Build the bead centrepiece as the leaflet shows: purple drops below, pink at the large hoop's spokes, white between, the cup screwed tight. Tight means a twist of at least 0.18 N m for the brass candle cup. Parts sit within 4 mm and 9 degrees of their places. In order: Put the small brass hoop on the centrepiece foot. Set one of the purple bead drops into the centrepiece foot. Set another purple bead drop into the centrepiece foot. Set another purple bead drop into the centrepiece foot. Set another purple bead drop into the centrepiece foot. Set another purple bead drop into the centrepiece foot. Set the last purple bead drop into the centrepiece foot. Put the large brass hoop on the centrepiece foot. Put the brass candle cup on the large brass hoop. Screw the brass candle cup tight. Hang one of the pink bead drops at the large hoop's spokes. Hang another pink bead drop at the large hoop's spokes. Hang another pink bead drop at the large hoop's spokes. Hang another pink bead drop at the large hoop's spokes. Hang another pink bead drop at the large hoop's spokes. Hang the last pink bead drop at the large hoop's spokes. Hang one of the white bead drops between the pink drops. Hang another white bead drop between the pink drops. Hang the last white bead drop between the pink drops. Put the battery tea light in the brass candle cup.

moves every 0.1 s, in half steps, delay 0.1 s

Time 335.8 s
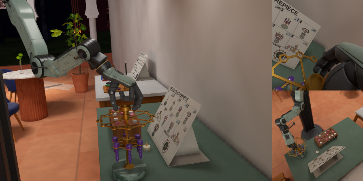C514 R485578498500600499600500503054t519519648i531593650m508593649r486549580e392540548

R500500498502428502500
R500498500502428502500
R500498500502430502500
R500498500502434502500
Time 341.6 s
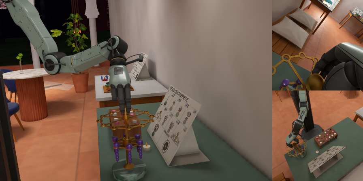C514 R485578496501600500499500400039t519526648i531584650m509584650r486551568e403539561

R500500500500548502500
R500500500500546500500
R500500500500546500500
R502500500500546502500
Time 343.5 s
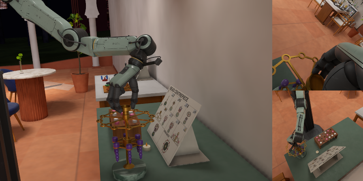C514 R484578496500600499415500448042t519524648i531586650m508586650r486552567e429512550

Rt500494500i500506500m500506500r500499502
Ri500507500m500506500r500498506
R500500500t501497500r500499507
Rr500499507
Rr500499506
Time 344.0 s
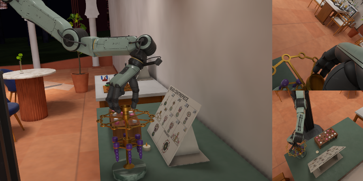C514 R484578496500600499415500448054t519519648i531593650m508592650r486550572e429512550

Ri499500500r500499505
Rr500499503
hold
hold
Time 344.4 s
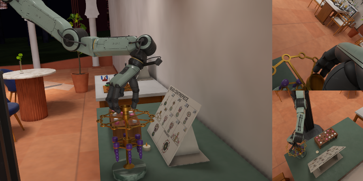C514 R484578496500600499415500448055t520519648i530593650m508593650r486548579e429512550

R500500500500486500500
R500500500500468500500
R500500502500454500500
R500500502500444500500
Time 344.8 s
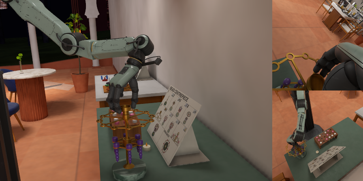C514 R484578496500600500424500434054t520519648i530593650m508593650r486548579e426517552

R498500500500436500500
R498500500500432500500
R500500500500428500500
R500500500500428498500
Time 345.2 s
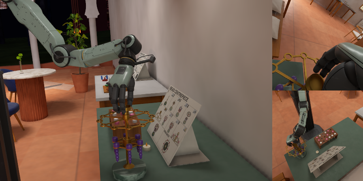C514 R485578496500600500466500406054t520519648i530593650m508593650r486548579e414530558

R500500500498428498500
R500502500500428498500
R500502500500428498500
R500500500500430498500
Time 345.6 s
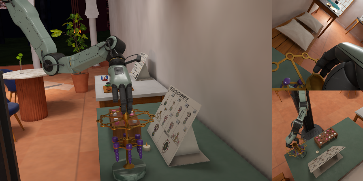C514 R485578496500600500521500402054t520519648i530593650m508593650r486548579e400540561

R500500500500432498500
R500500500502434498500
R500502500502436500500
R500502498502436500500
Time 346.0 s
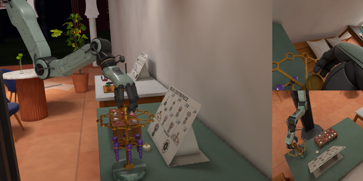C514 R485578497500600500567500426054t520519648i530593650m508593650r486548579e391544560

R500502498502434498500
R500500498502434498500
R498500500502434500500
R500500500502432500500
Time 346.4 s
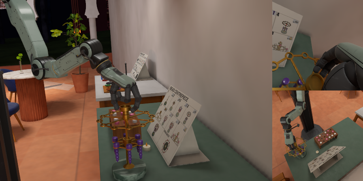C514 R485578497500600499595500469054t520519648i530593650m508593650r486548579e389544555

R500502500504432499500
R500500500504430499500
R500498500502428500500
R500498498502428502500
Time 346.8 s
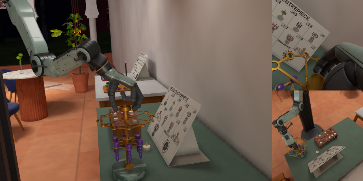C514 R484578498500600499598500522054t520519648i530593650m508593650r486548579e393538545

R502498500502428502500
R502498500502430502500
R500498500502434502500
R500498500502442502500
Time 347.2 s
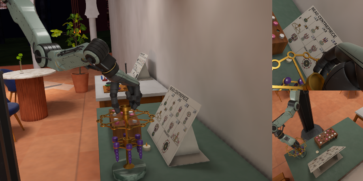C514 R484578498500600500572500570054t520519648i530593650m508593650r486548579e403527534

R500498500502454500500
R498496500502472500500
R498498502
hold
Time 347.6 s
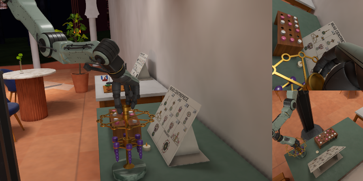C514 R484578498500600501548499588054t520519648i530593650m508593650r486548579e411515527

hold
hold
Rt500504500i500496500m500496500
Rt500507500i500492500m500493500
Rt500510500i500490500m500490500
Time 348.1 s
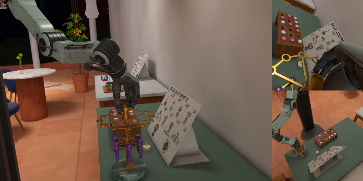C514 R484578498500600501549499587053t520520648i530592650m508592650r486548579e411515527

Rt500511500i500490500m500490500
Rt500498500i500499500m500497500
Rt500502499i500498499m500499499
Rt500507498i500497498m500498498r500500497
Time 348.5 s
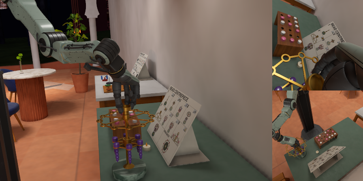C514 R484578498500600501549499587041t520524649i531585651m508584651r486548579e411515527

Rt501510498i500495499m500497498r500500496
Rm500496499
R500498500t501509499i499494499m500495499r500500497
Rr500500497
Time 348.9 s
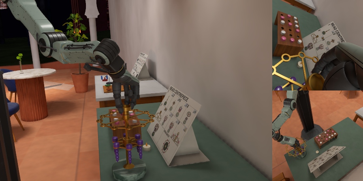C514 R484578498500600501549499587039t520526648i531584650m508585650r486548576e411515527

Rr500500497
Rr500501497
hold
Rr500501497
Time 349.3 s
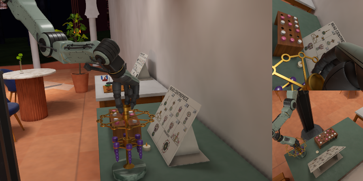C514 R484578498500600501549499587039t520526648i531584650m508585650r486549572e411515527

R498498498
Rr500501497
hold
hold
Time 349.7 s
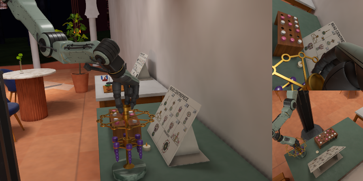C514 R484578498500600501549499587039t520526648i531584650m508585650r486550568e411515527

R500498500500510500500r500501499
R500498500500522500500
R500496498500532500500
R500496498500542500500
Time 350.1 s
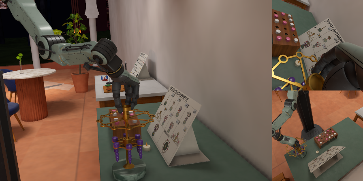C514 R484578498500600501558500581039t520526648i531584650m508585650r486551567e409518528

R500498500500548500500
R498498500500548498500
R498498498500546498500
R500498498500546500500
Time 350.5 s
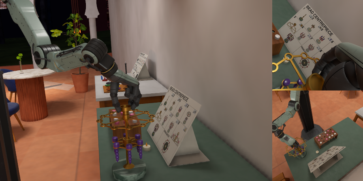C514 R484578498500600501583499556039t520527648i531584650m508585650r486551567e401528535

R500498500498546500500
R500498500498546500500
R500498498500548500500
R500498498500548500500
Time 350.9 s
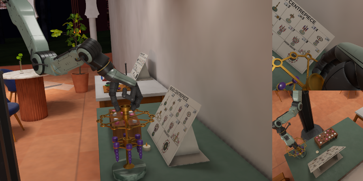C514 R484578498500600501597500522039t520526649i531584650m508585650r486551567e395536542

R500498500498546498500
R500498500498546498500
R500498500500546500500
R500498500500546500500
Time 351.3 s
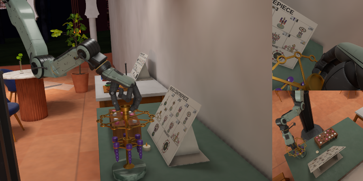C514 R485578497500600501599500486039t521526649i531584650m508584650r486551567e391541550

R500498500500546500500
R500498500498546500500
R500498500498548500500
R500498500500548500500
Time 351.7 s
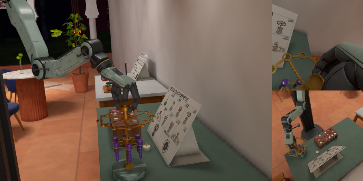C514 R485578497500600500587500451039t520526649i531584650m508584650r486551567e389544556

R500500500500546500500
R500500500498546500500
R500498500498546500500
R500498500500546500500
